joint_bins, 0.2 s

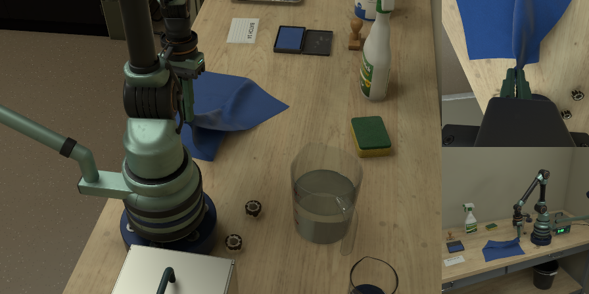R joints -5 -5 146 46 17, 221 19 103, -12 -1 -99, -21 -98 4, 2. Camera -598 -287 825, 70 21 -69, 22 -97 -7

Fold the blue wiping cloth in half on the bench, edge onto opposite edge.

103 143 129 108 180 8
